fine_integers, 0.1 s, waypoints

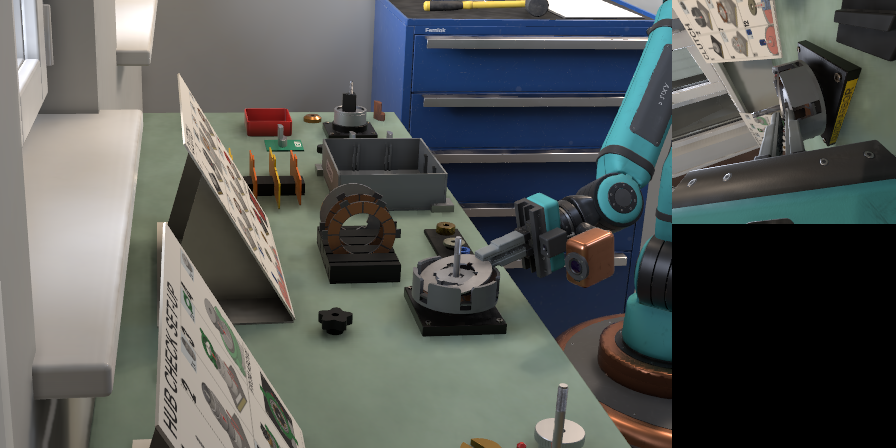R 450 497 80, 82 53 -24, -20 -13 -97, 6. Base. Camera 531 2014 676, 8 -94 -34, -99 -10 3
44994,49676,7985,-16383,8962,-6974,572,0,0,0

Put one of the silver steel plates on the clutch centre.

42886,48112,9012,-16461,8868,-6935,812,2,-93,9
